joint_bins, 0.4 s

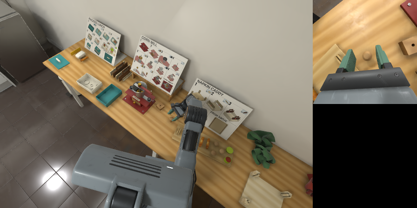R joints 1 57 81 32 76 31, 510 85 86, -44 52 -73, 76 65 0, 54. Torso joints 595. Base. Camera -52 133 1121, 52 7 -85, 22 -97 5

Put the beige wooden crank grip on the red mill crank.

128 129 127 128 127 128 146 128 128 128 128
